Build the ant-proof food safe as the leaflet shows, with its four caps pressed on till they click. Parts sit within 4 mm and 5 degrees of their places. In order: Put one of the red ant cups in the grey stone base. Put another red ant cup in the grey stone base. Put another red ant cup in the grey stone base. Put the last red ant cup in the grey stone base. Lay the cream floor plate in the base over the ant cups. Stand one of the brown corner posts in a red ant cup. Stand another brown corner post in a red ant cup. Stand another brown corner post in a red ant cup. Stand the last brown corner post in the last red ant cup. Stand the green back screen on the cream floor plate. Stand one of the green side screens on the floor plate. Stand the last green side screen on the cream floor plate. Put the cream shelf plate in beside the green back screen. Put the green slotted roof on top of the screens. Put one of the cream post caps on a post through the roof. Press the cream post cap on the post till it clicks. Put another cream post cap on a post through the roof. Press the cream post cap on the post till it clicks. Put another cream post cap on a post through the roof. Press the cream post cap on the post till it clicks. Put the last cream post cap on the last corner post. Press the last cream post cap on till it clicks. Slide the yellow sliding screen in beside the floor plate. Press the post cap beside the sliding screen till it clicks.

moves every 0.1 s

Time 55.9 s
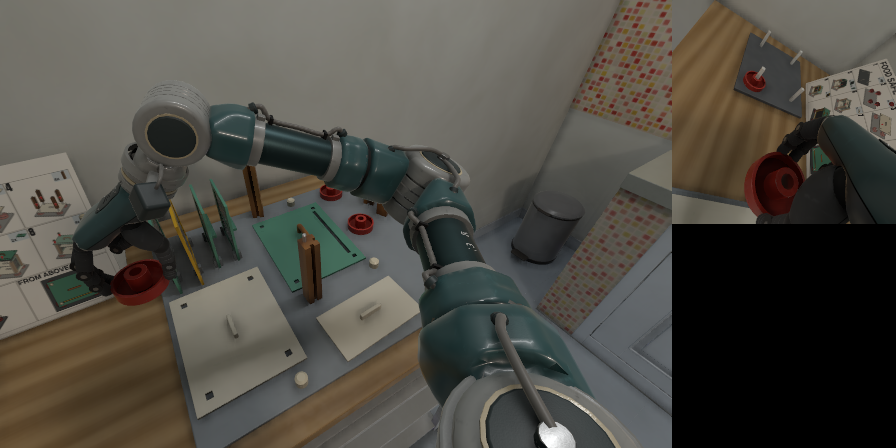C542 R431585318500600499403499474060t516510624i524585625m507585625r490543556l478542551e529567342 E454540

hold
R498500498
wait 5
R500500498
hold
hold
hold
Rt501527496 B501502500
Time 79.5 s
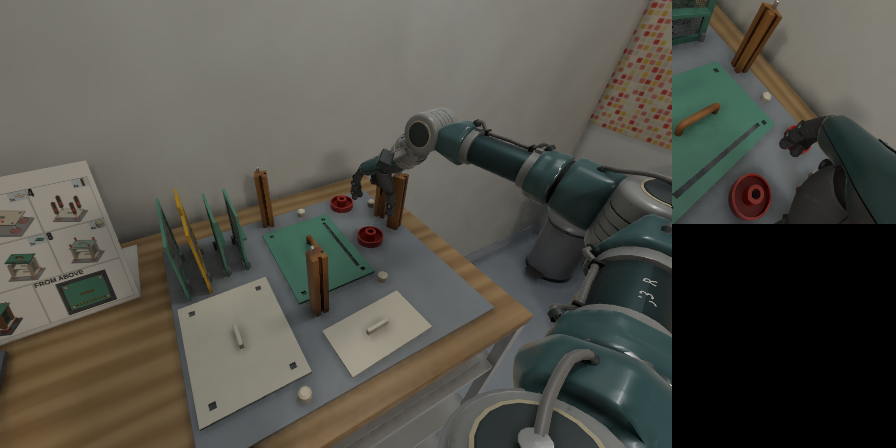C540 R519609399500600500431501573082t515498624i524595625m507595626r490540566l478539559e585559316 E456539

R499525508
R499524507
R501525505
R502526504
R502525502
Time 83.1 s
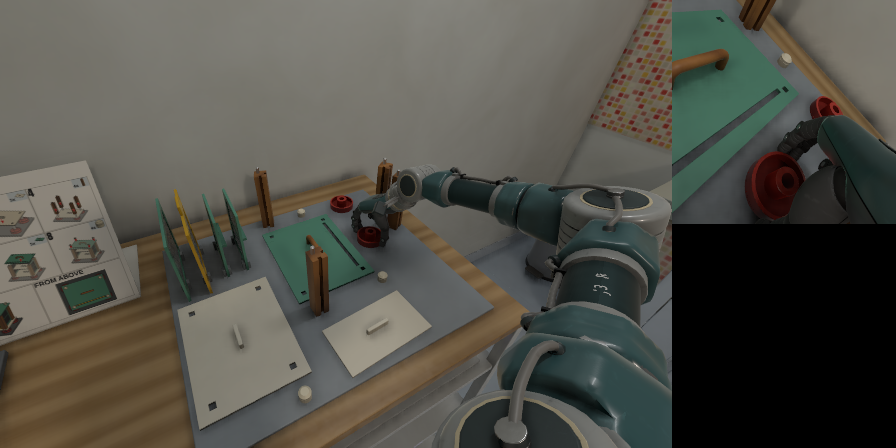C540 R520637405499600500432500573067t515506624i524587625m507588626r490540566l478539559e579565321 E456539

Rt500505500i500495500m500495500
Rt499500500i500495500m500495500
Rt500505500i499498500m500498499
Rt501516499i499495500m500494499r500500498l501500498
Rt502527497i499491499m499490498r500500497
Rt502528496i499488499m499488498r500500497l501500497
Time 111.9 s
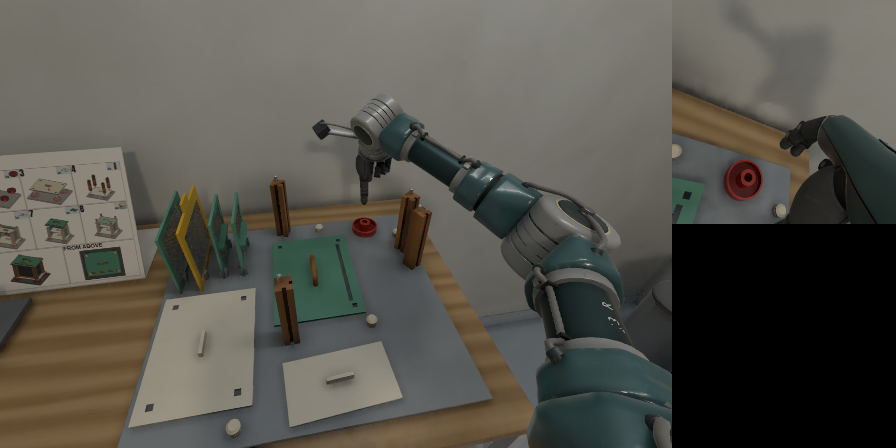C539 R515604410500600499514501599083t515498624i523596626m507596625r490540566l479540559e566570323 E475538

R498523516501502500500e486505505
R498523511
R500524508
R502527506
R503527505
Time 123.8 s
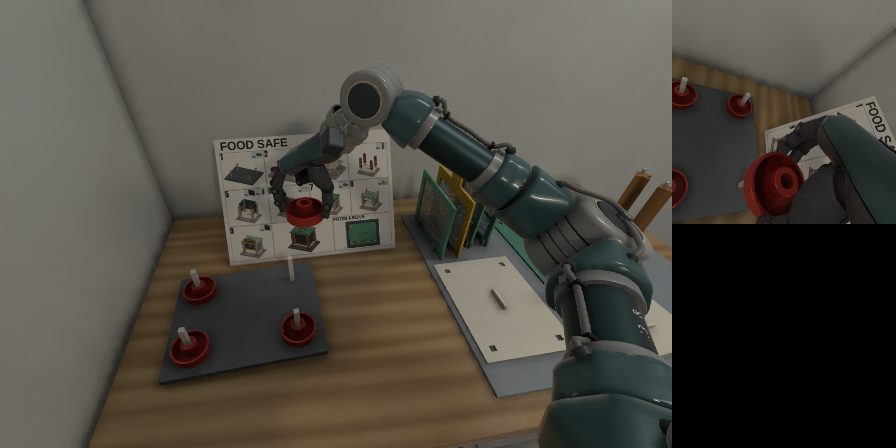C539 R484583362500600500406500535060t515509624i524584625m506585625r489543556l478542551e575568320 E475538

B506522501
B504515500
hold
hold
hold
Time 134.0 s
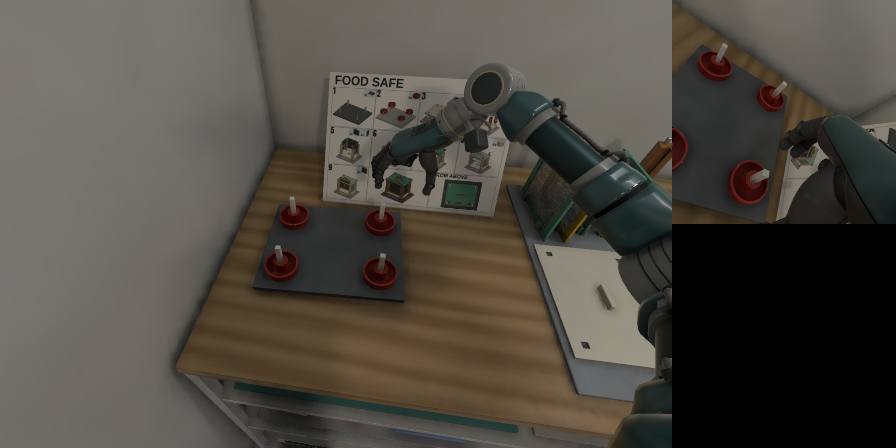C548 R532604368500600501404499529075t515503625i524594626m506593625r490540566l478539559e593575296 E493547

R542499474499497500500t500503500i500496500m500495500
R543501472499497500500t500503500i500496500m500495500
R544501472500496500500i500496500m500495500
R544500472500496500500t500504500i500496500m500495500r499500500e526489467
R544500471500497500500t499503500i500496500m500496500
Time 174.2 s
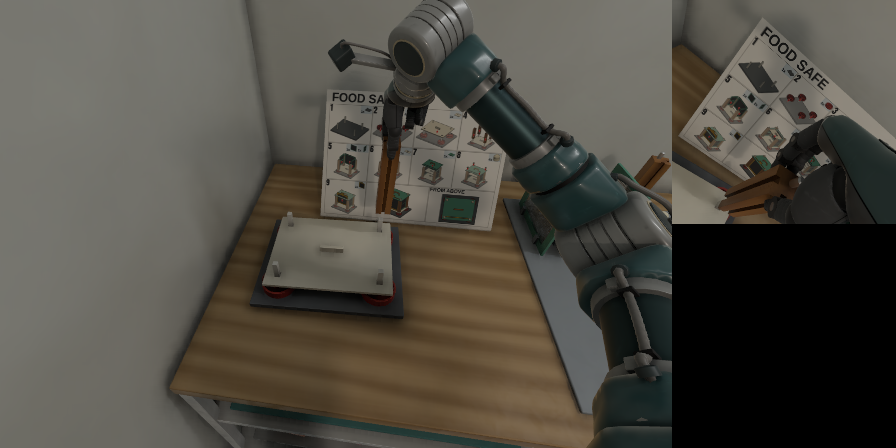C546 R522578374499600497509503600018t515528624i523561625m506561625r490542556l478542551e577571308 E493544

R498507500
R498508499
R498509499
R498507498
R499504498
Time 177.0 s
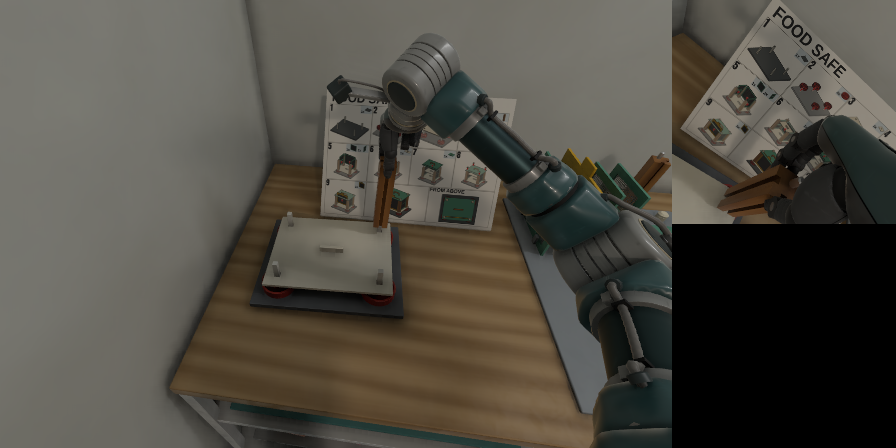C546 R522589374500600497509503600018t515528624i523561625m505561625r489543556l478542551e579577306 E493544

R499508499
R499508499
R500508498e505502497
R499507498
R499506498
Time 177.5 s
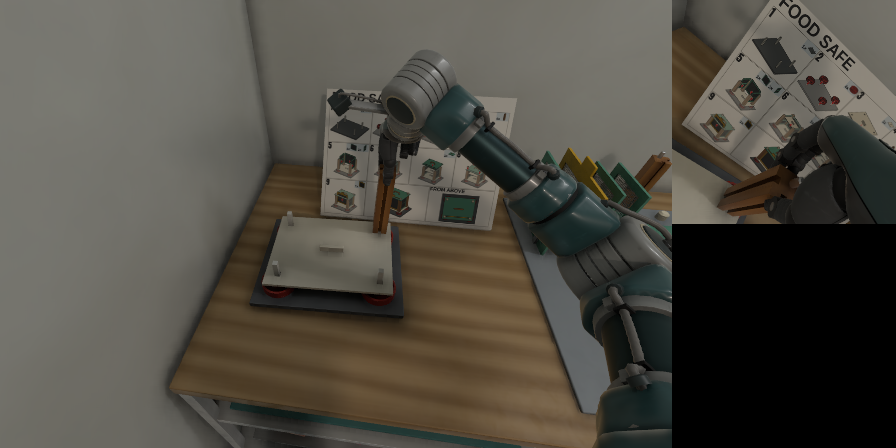C546 R522593374500600497509503600018t515528624i523561625m505561625r489543556l478542551e580578305 E493544

R499503498500500501500
hold
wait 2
R499501499t501515496i499492498m500494498
Rt500499500i500499500m500499500
Ri500501500m500501500
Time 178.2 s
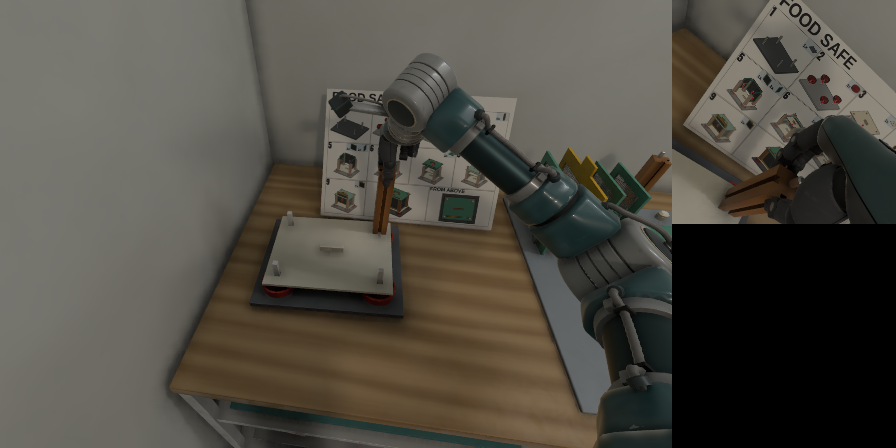C546 R522593375499600498509503600019t515527624i523562626m506562625r489543556l478542551e581578305 E493544

Rt500499500i500501500m500502500
Rt500499500i500502500m500502500
Rt500498500i500503500m500503500
Rt500491500i500510500m500509500r500499502l501498502
Rt500484500i500515500m500514500r500498506l500499503
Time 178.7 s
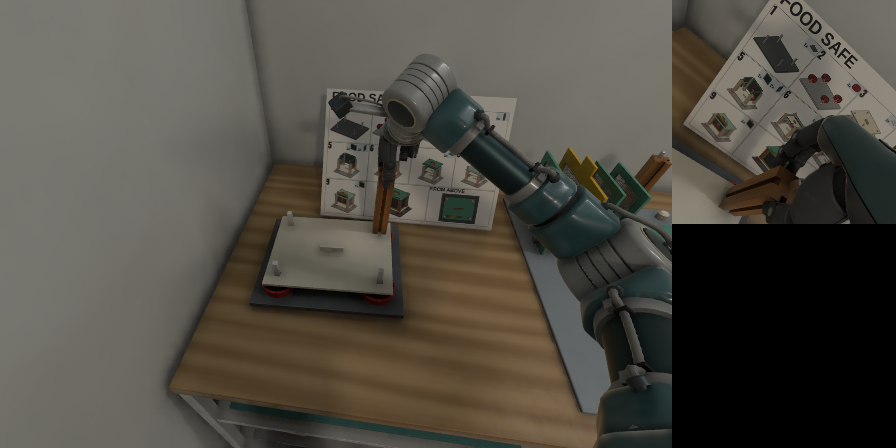C546 R522594374499600497509503600028t515524624i523567626m506567625r489542557l478542551e580578305 E493544

Rt500482500i500513500m500513500r500500505l501498506
Rt500484500r500499503l500499503
R499499498t500497500m501503500r500500502
Rt500504500r500500502l500500502
Rt500506500r500500502
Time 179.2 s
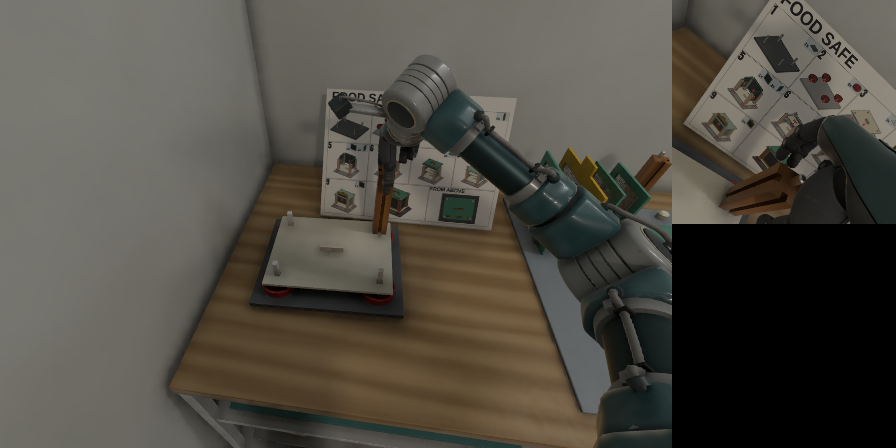C546 R522594374499600497509503600055t515510624i523580626m506580625r490541563l478540557e581578304 E493544

Rt500504500i501500500r500500502
Rr500500502l501500502
Rr500500502
Rr500499501
Rl500499501
R499497499e500498499
R499492499e500492499
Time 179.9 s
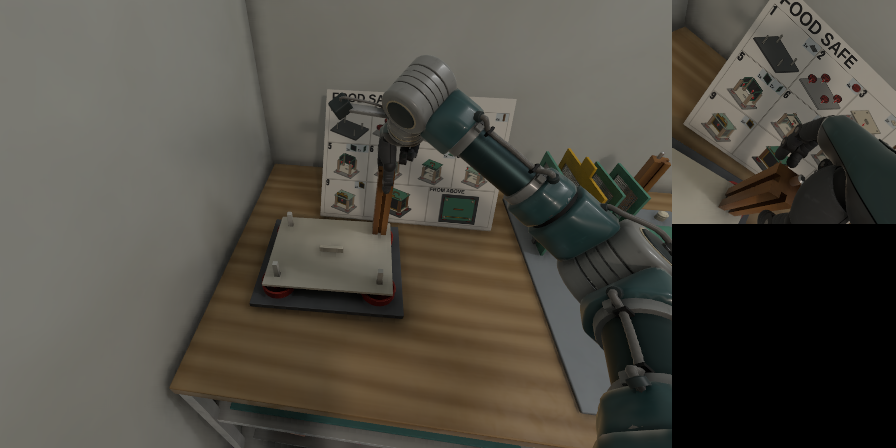C546 R522595374499600497509503600052t515513624i524580626m507580625r490540566l479539560e580579304 E493544

R499484499e501484500
R499476498e500480501
R499473498e499478501
R499474499e499477500
R499475499e500476500
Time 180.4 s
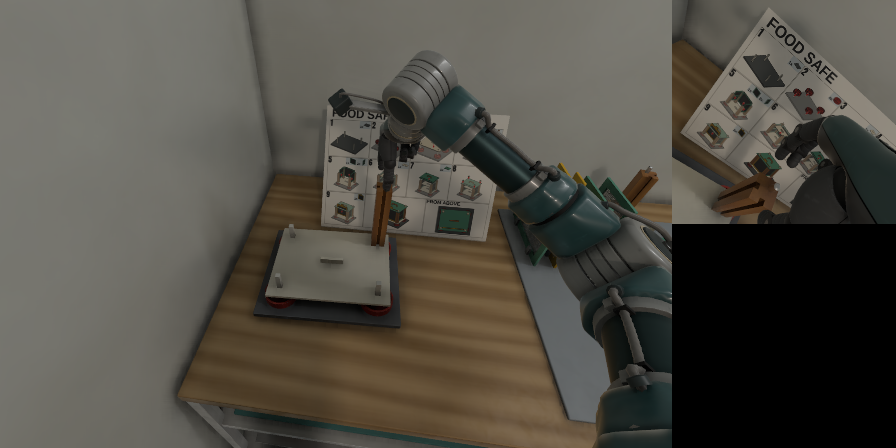C546 R522593374499600497509503600052t515513624i524580626m507580625r490540566l479539560e580579305 E493544

R499477499e500477500
R499477498e500478500
R499478498e500479500
R499479499e500480500
R499483499e501481499
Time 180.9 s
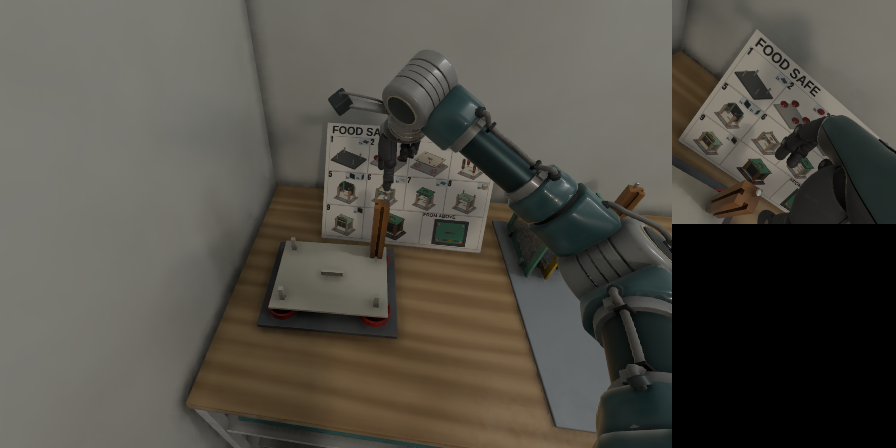C546 R522593374499600497509503600052t515513624i524580626m507580625r490540566l479539560e580579305 E493544

R499489499e501486498
hold
hold
hold
hold
R500498498
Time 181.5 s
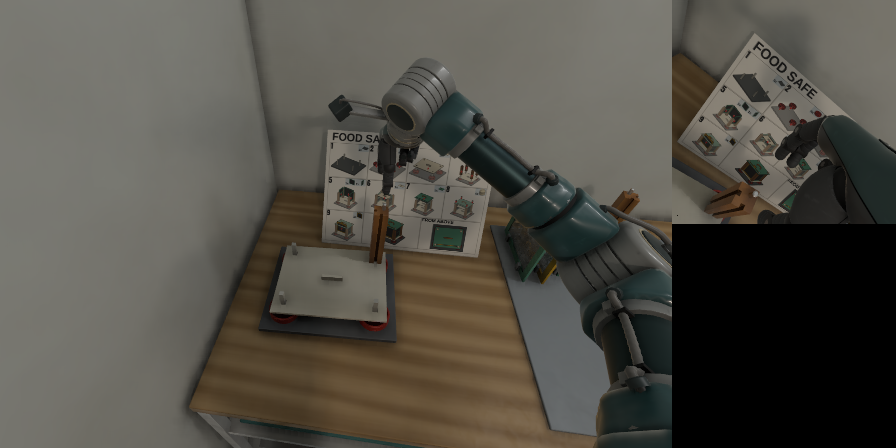C546 R522595374499600497509503600052t515513624i524580626m507580625r490540566l479539560e580579304 E493544

R505499498500502500500
R512500497500504499500
R522501497501507499500
R530501496501510500500
R539502495500513500500
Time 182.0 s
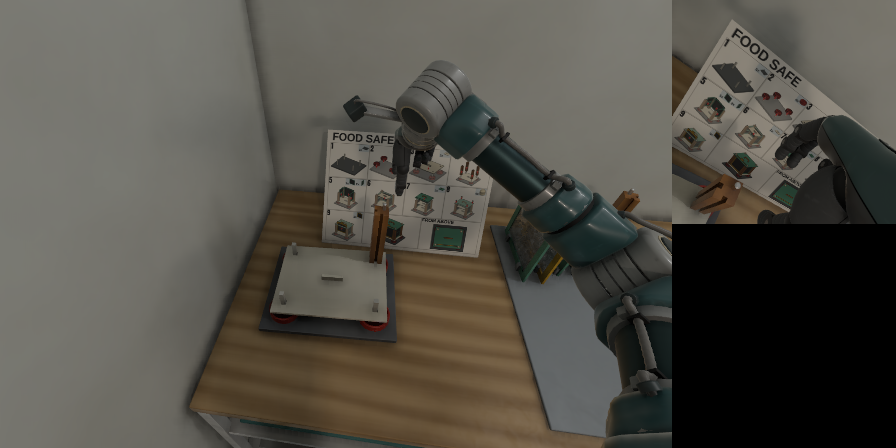C546 R530595374499600498518502598052t515513624i524580626m507580625r490540566l479539560e585579301 E493544

R545502495500515500500
R548500495501516499500
R549499494500516499500
R549499494500516499500
R550500494500517500500e522493480
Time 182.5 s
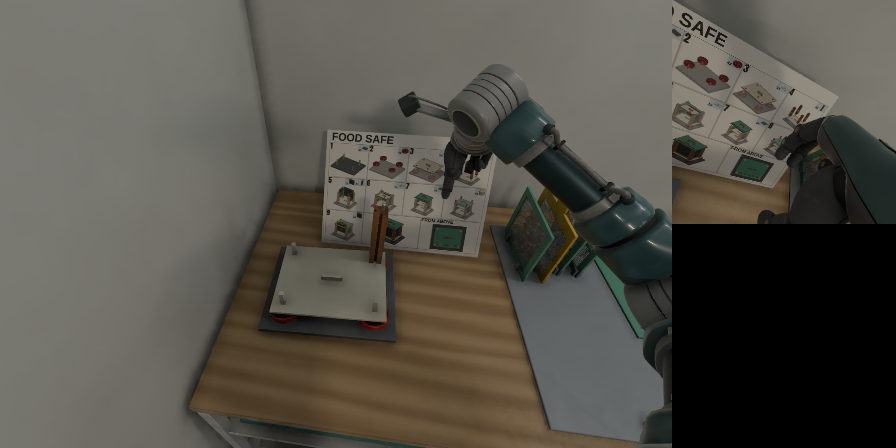C546 R555596371499600499544502590052t515513624i524580626m507580625r490540566l479539560e596579292 E493544

R550502495501517499500
R550502496501516499500
R548501495500516499500
R547500494500516500500
R545501494500516499500
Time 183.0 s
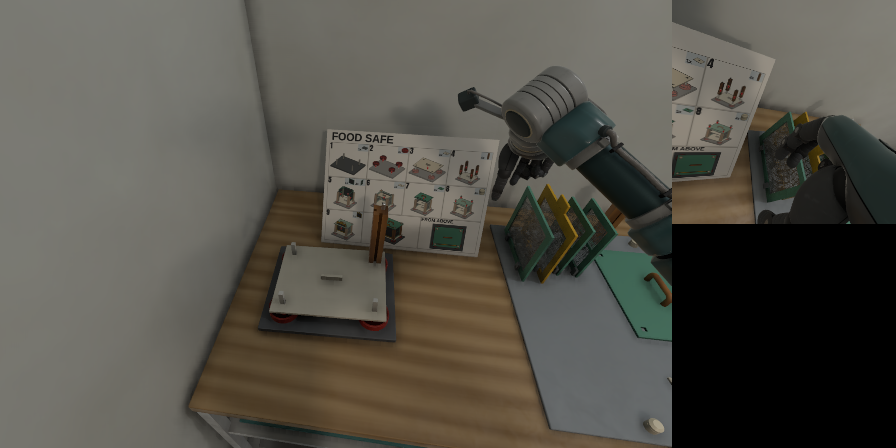C546 R580597369499600500568501573052t515513624i524580626m507580625r490540566l479539560e604575283 E493544

R544502494501515499500
R540501495501514499500
R535500495500512499500
R529499496500510499500
R523499497500508500500
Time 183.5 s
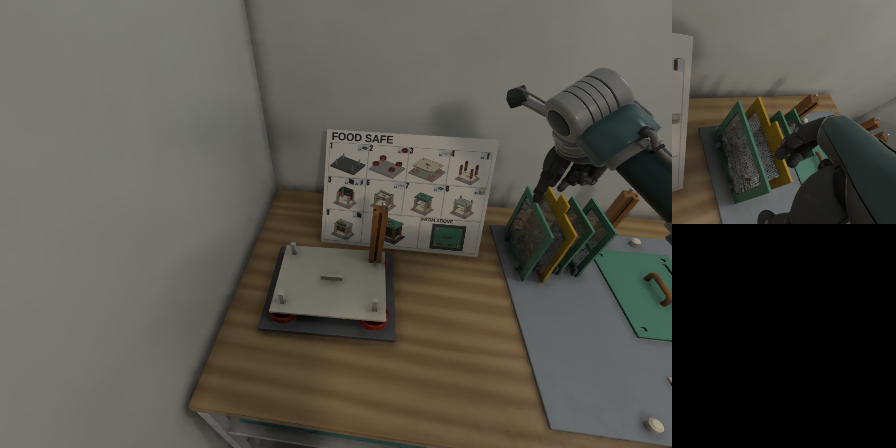C545 R600597367500600500583500555052t515513624i524580626m507580625r490540566l479539560e607574279 E493544

R516499497501505500500
R510500497500503499500
R505499498500502499500
R501499499
hold
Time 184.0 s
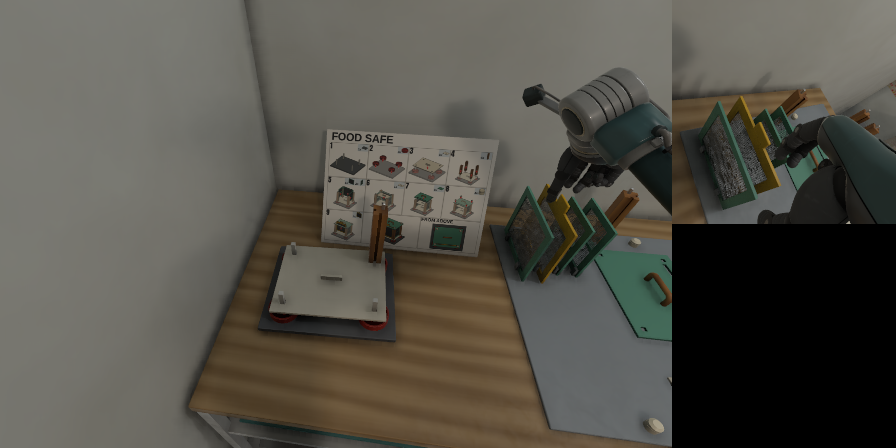C545 R605598367500600500586500550052t515513624i524580626m507580625r490540566l479539560e608574278 E493544

hold
hold
B499497500
B499493498
B498487497
B497482495
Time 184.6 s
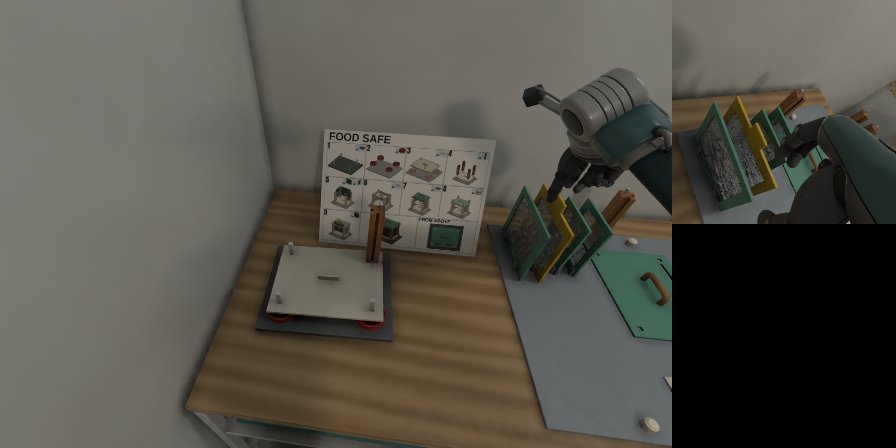C545 R606597367501600500586499550052t515513624i524580626m507580625r490540566l479539560e609574277 E493544

B496477495
B495473493
B494469492
B493465491
B492461491
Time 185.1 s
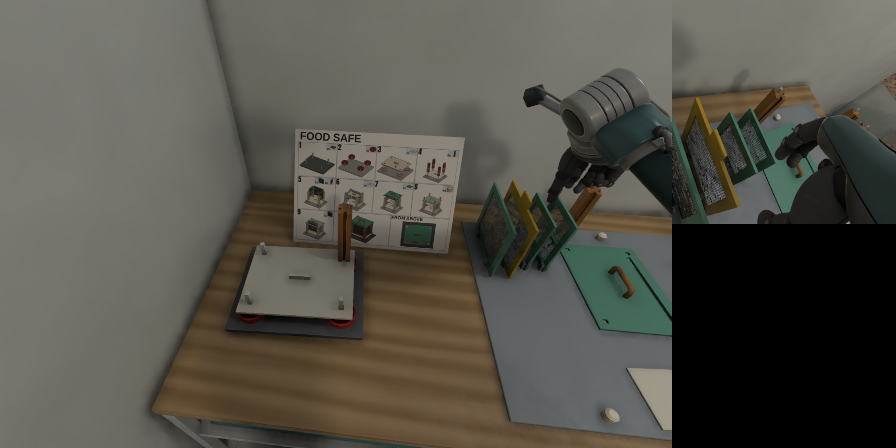C546 R606598367500600500586500550052t515513624i524580626m507580625r490540566l479539560e608574277 E493544

B492458490
B491455489
B491452488
B490450488
B490449488
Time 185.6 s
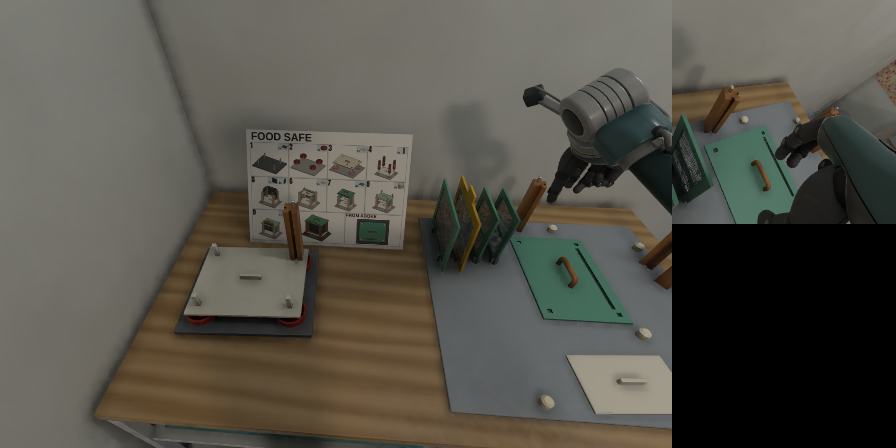C546 R606598367500600500586500550052t515513624i524580626m507580625r490540566l479539560e611574277 E493544

B490449488
B490449488
B490449487
B490449487
R499499498 B491451488
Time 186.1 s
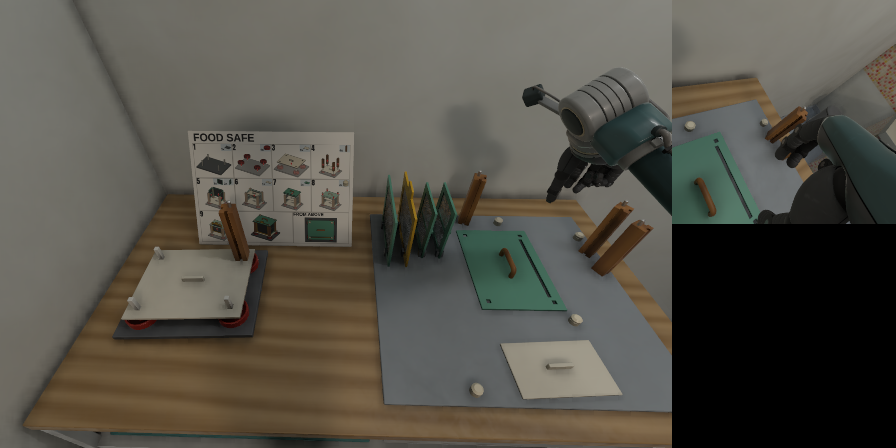C546 R605598367500600500586500550052t515513624i524580626m507580625r490540566l479539560e611574277 E493544

B491453489
B492455489
B492457490
B493461490
B493465491
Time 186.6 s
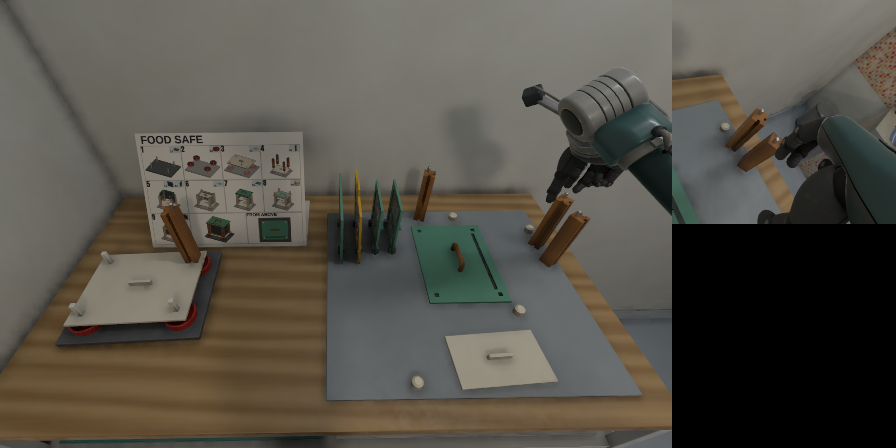C546 R605598367500600500586500550052t515513624i524580626m507580625r490540566l479539560e607574277 E493544

B494469492
B495473494
B496478495
B497482496
B498487497
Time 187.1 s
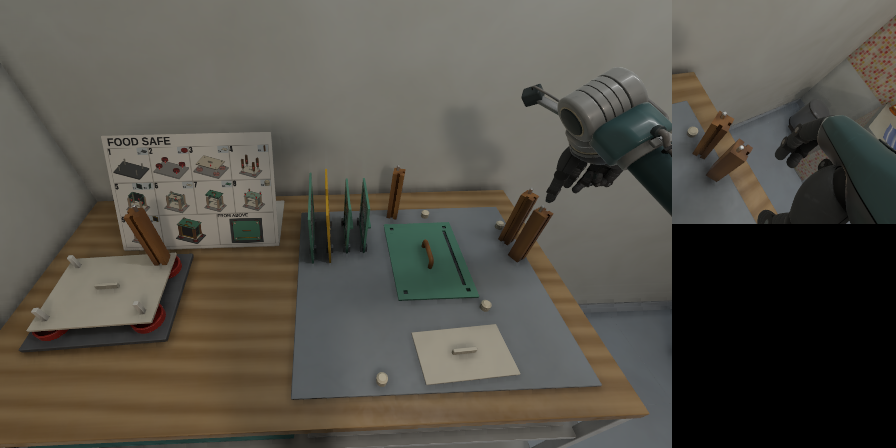C545 R605598367500600500586500550052t515513624i524580626m507580625r490540566l479539560e607574278 E493544

B499493498
hold
hold
hold
hold
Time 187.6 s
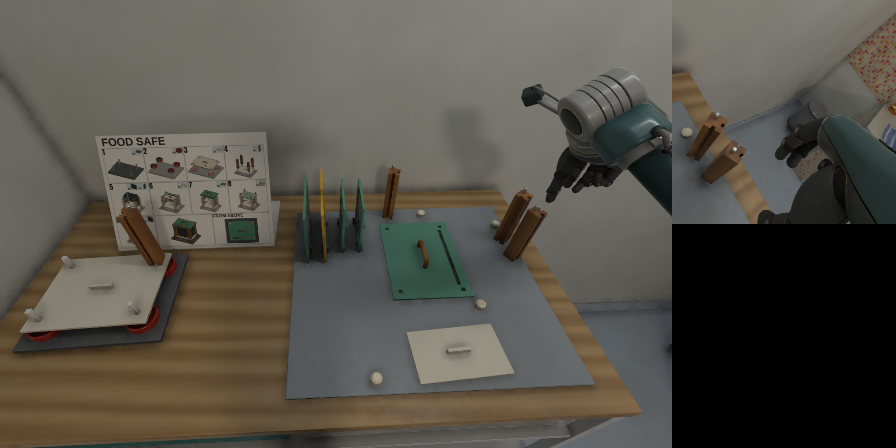C545 R605597367500600500586499551052t515513624i524580626m507580625r490540566l479539560e608574278 E493544

hold
E495499
E474496
E443492
E413488
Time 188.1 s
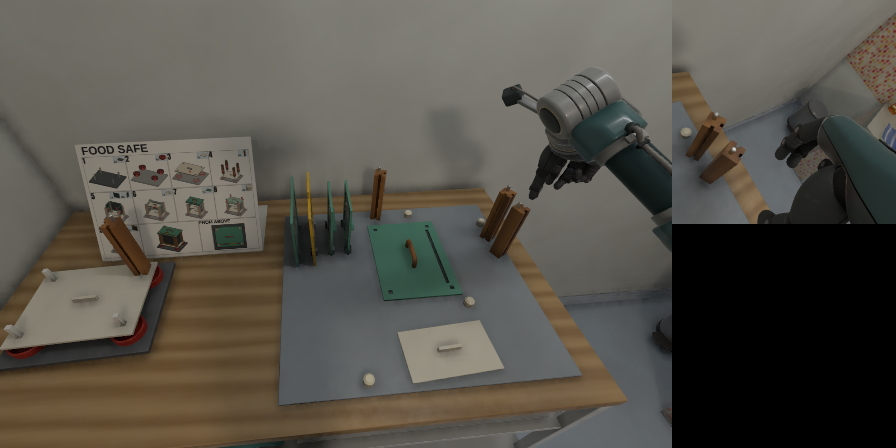C545 R594598375500600500582500557052t515513624i524580626m507580625r490540566l479539560e604574286 E488544

E400486
E410487
E439492
R499499498
hold
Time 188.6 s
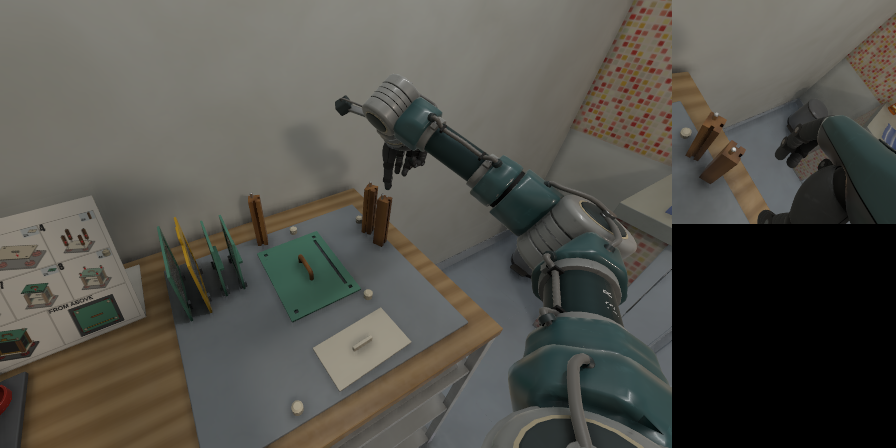C542 R529599401500600500553500585052t515513624i524580626m507580625r490540566l479539560e572575323 E465541

hold
hold
hold
hold
R499503504
R498509510
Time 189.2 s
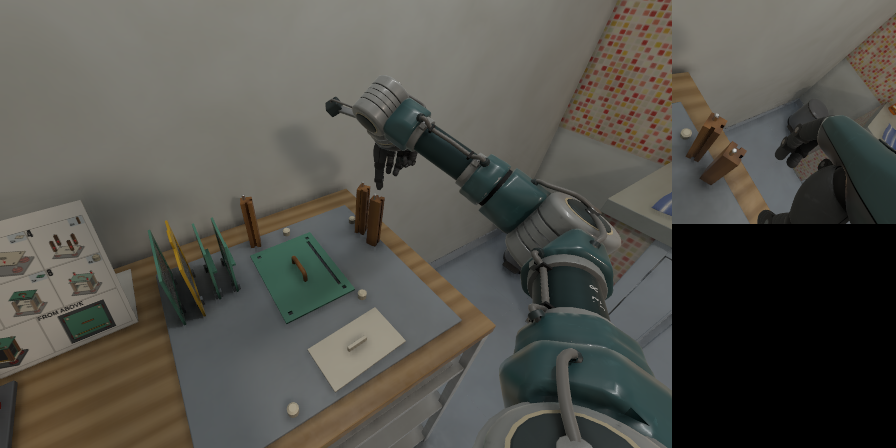C542 R526600403500600500552500585052t515513624i524580626m507580625r490540566l479539560e570575324 E465541

R497515518
R498518523500501500500
R498520526
R498520526501501500500
R499519521
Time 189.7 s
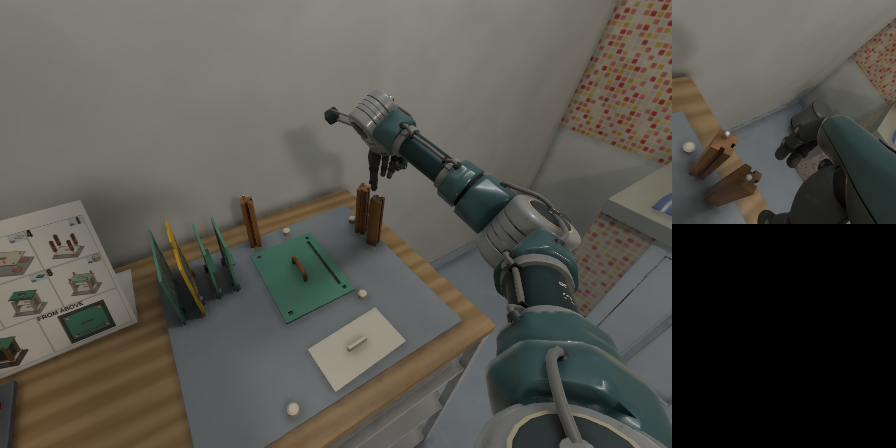C542 R525610415500600500553500585052t515513624i524580626m507580625r490540566l479539560e562579327 E465541

R500518515
R500517508
R499516504
R500516501
R500517499
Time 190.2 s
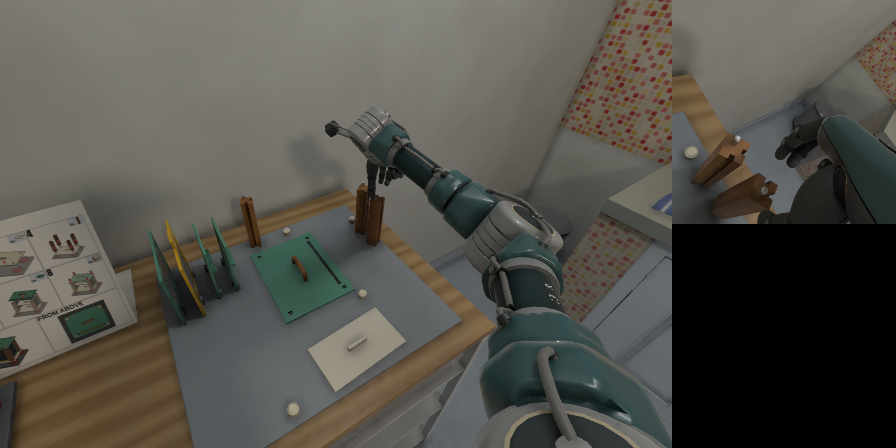C542 R525619419500600500553500585052t515513624i524580626m507580625r490540566l479539560e559582328 E465541

R500517498
R499517497
R498516497
R498516497
R500514497
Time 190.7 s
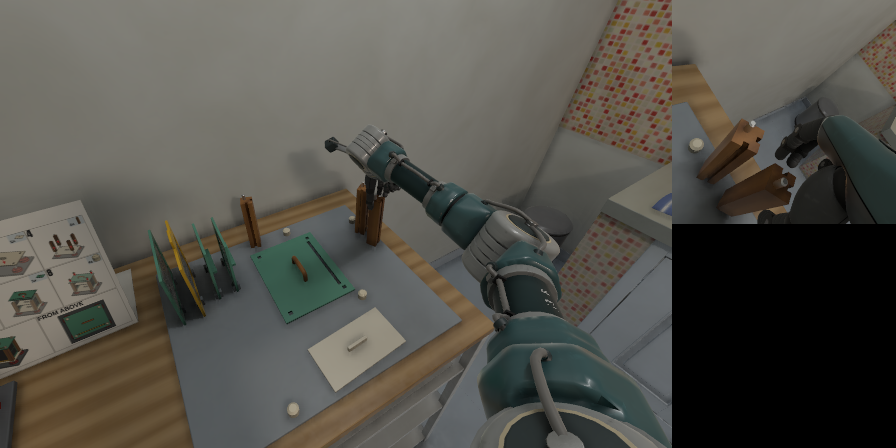C542 R525628419500600500553500585052t515513624i524580626m507580625r490540566l479539560e558585327 E465541

R501510498
R501505498
hold
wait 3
Rt500503500i500497499m500497500
Rt500505500i500494499m500495500
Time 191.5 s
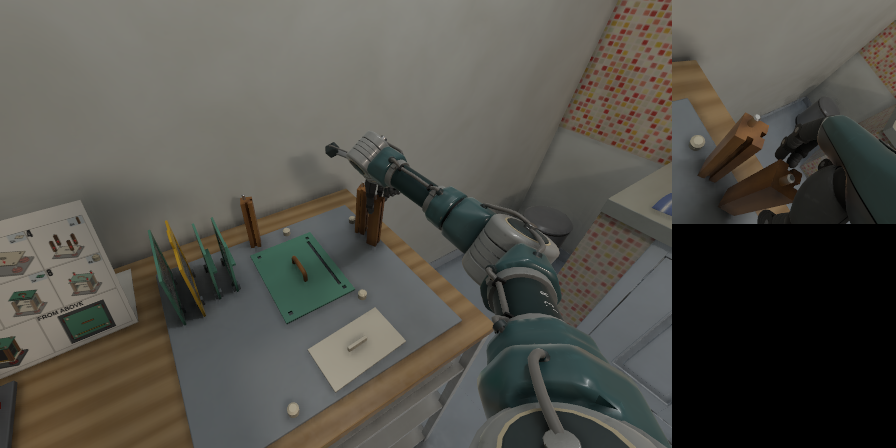C542 R525630419500600500553500585052t515513624i524580626m507580625r490540566l479539560e559586327 E465541

Ri500495500m500495500
Rt499504500i500496500m500495500
Rt499504500i500496500m500495500
Rt500504500i500495500m500495500
Rt500504500m500495500
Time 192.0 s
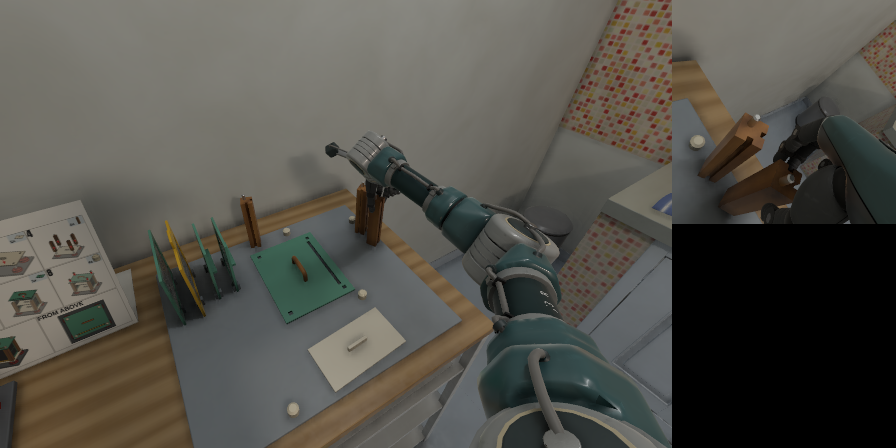C542 R525630419500600500553500585037t515519624i524572625m507572625r490540566l479539560e559586327 E465541

Rt500504500i500496500m500495500
Rt500504500i500496500m500495500
Rt500504500i500496500m500495500
Rt500499500i500496500m499500500
Ri500495500m500501500
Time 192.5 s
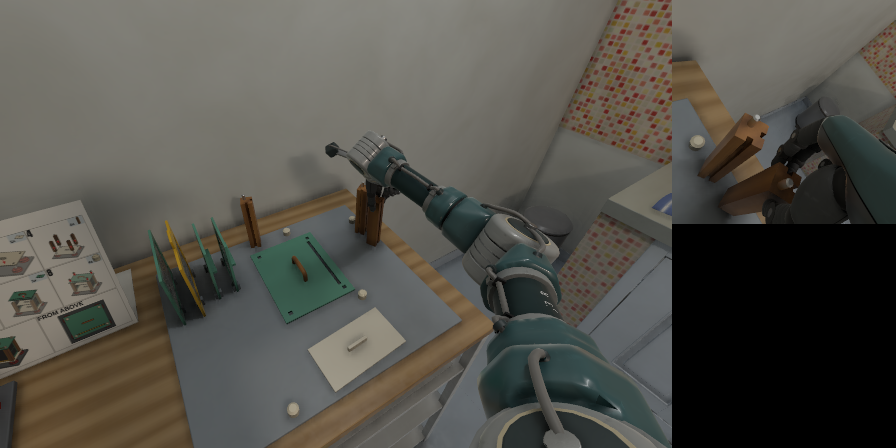C542 R525630419500600501553500585028t515523624i524566625m506566626r490540566l479539560e559586327 E465541

Rt501512498i499496499m500494498r500500499l500500499
Rt502525493i498492497m500488495r500500497l501500497
Rt503533488i498488495m499485493
Rt503531489i498486495r500500497l501501497
Ri498485495m499484493r500500497l501501497
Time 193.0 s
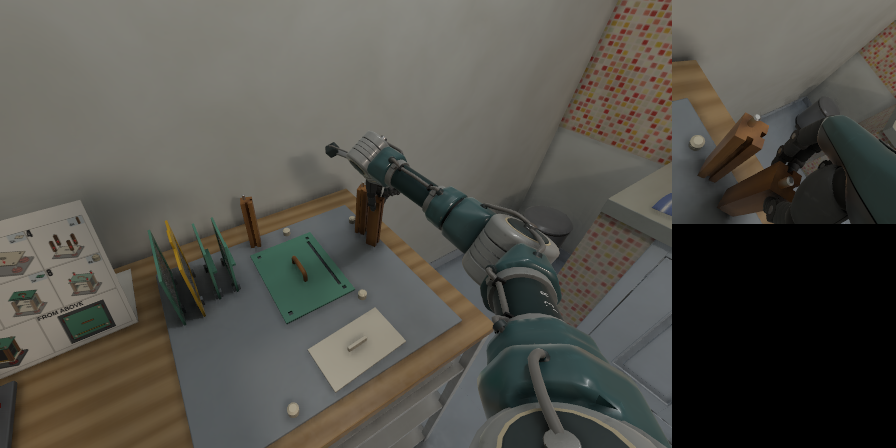C542 R525630419500600500553500585024t515526624i524565625m506565625r490540563l479539557e559586327 E465541

hold
Rr500501497l500500498
R500497498
R500492498r500501497l500500498
R501485497
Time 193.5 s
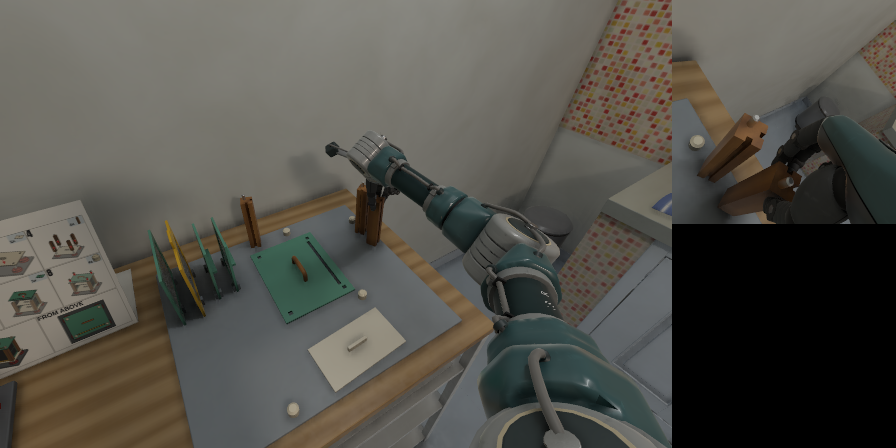C542 R525630419500600500553500585024t515526624i524565625m507565625r490541559l479540554e559586327 E465541

R501480496e503490502
R502478494r500501498l500501499
R502477493
R500477490500499500500
R497477485500495500500t502530489r500501499l500501499
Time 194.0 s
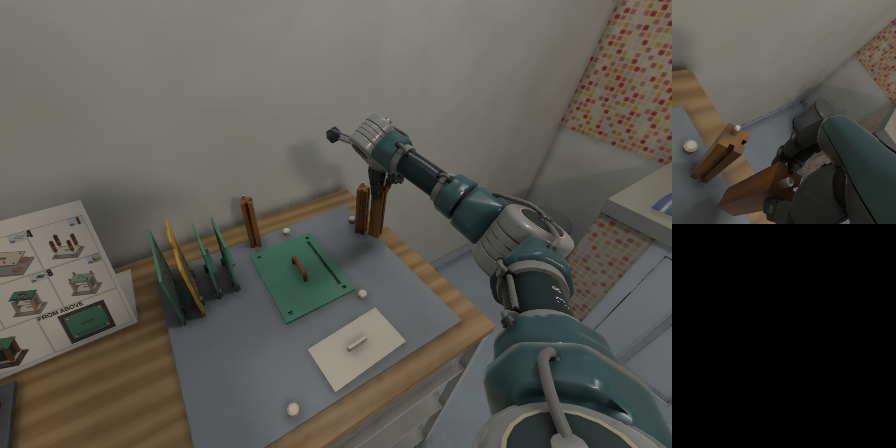C542 R526620417500600501553499585024t515526624i524565625m507565625r490542556l478541552e562582327 E465541

R496475478500490500500
R496472469499486500500
R495470463499483500500
R492473462499482500500
R490479465500482500500
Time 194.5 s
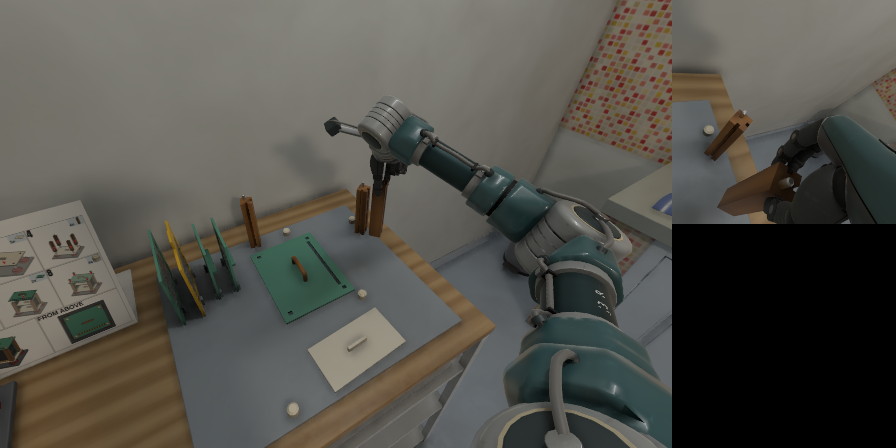C542 R523606402500600501531499595024t515526624i524565625m507565625r490543556l478541551e574576321 E465541

R488487471500482501500
R488493477499482501500
R488497481499482500500
R488498483500482500500
R487499482500482500500
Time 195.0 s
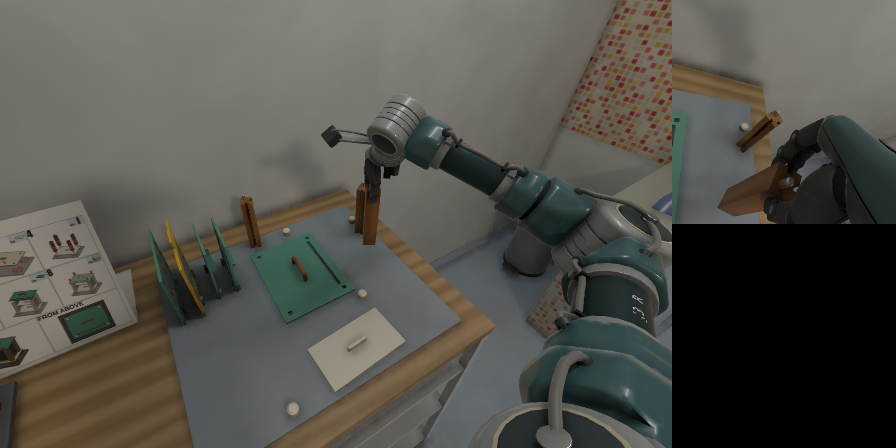C542 R517603391500600500500500600024t515526624i524565625m507565625r490543556l478541551e582572316 E465541

R488499482500483501500
R488499483500483501500
R488499483500482500500
R487499483500482500500
R486499482500482500500
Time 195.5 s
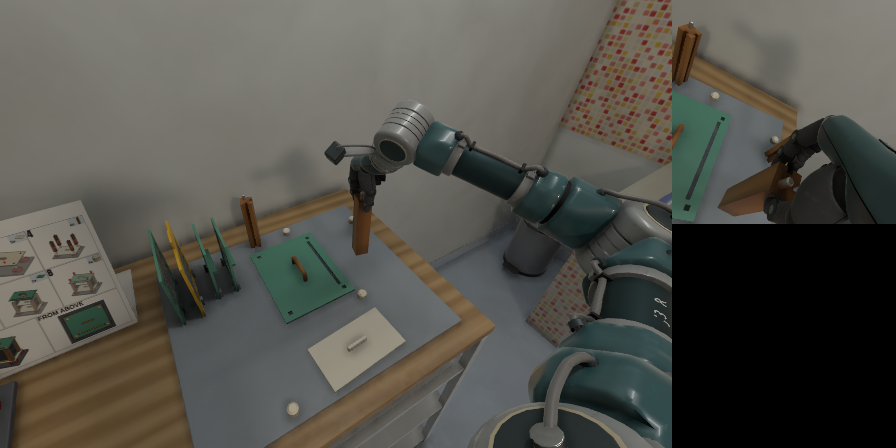C542 R511603383500600501469499595024t515526624i524565625m507565625r490543556l478541551e587570313 E465541

R486498482499482500500
R487497482500482500500
R487497482500483501500
R487498482500484501500
R491499488500489500500
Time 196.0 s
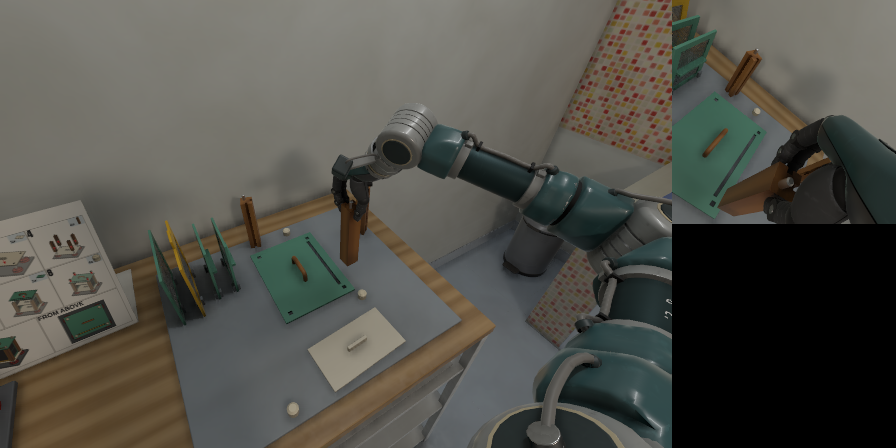C542 R504602375499600500442499581024t515526624i524565625m507565625r490543556l478541551e588568312 E465541

hold
R499499498
hold
R499499497500499500500
R495500491500493500500
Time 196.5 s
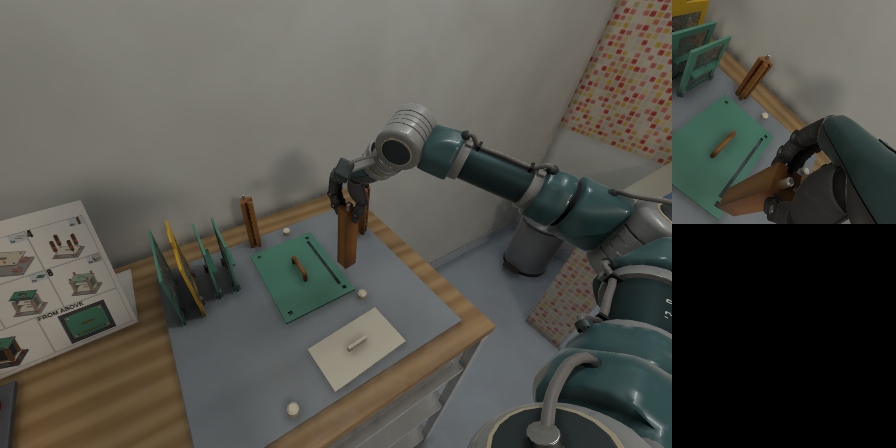C542 R503602373500600500438500578024t515526624i524565625m507565625r490543556l478541551e588568312 E465541

R490500485500487500500
R487499482500483500500
R487498482500482500500
R487497482500482500500
R487497483500482500500
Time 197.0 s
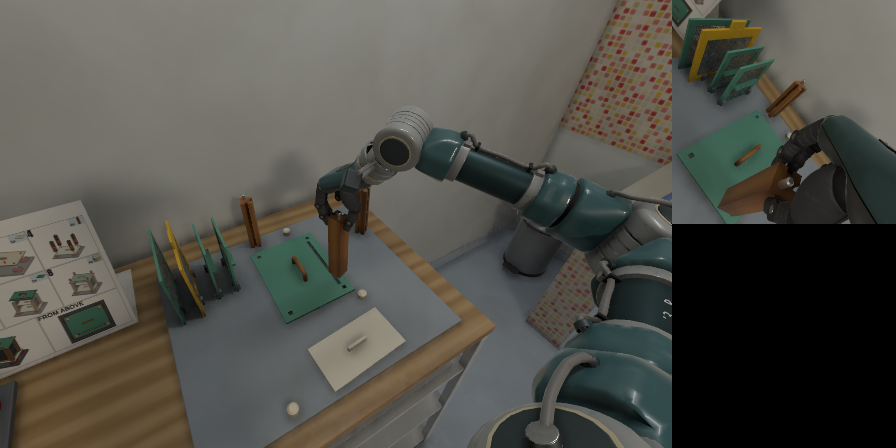C542 R498602366500600500419500558024t515526624i524565625m507565625r490543556l478541551e588569312 E465541

R487498482500482500500
R487499482500483500500
R487500482500483501500e495502504
R487500483500482501500
R488499483500482500500
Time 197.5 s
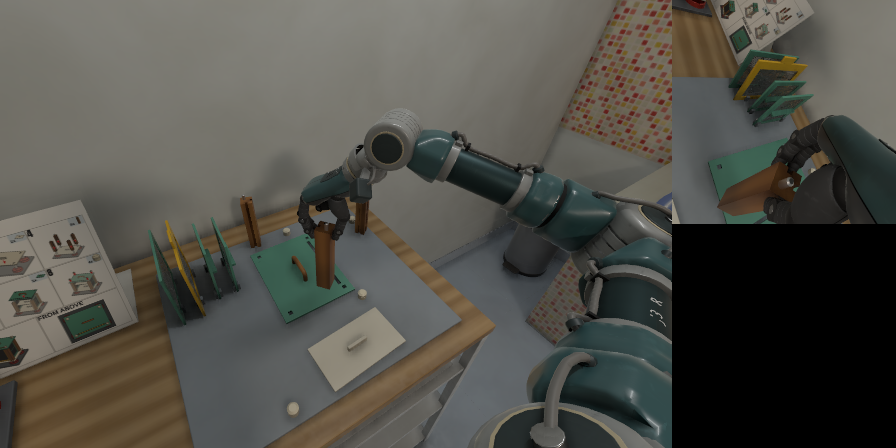C542 R492602359499600500406499534024t515526624i524565625m507565625r490543556l478541551e585571314 E465541

R488498483500482500500
R487498482500483500500
R487498481500483500500
R487499481499482500500
R487500482500482500500
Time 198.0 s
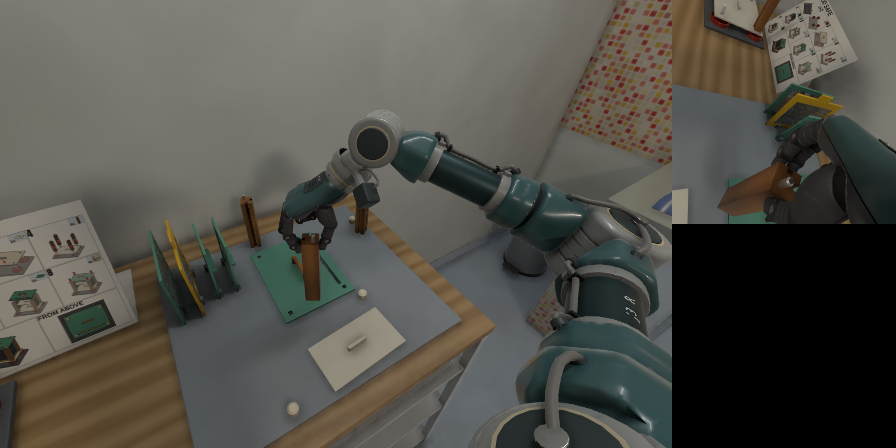C542 R485601349499600500400499500024t515526624i524565625m507565625r490543556l478541551e580575318 E465541

R487501482500483500500
R487500482500483500500
R488499483500484500500
R489498485500486500500
R491498488500489500500
